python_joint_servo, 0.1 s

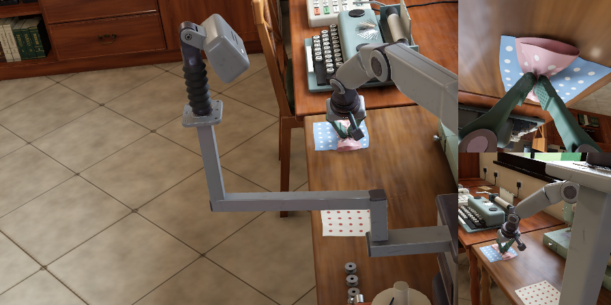R joints -24 86 43 -24 29 44, 603 216 19, 44 -2 -90, 3 100 -1, 2. Camera -985 298 1035, 83 11 -55, 4 -99 -14
arm.servo_j([-0.411, 1.502, 0.751, -0.417, 0.509, 0.768])
arm.gripper.move(0.002)

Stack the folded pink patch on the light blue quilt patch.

arm.servo_j([-0.415, 1.505, 0.747, -0.419, 0.511, 0.773])
arm.gripper.move(0.012)
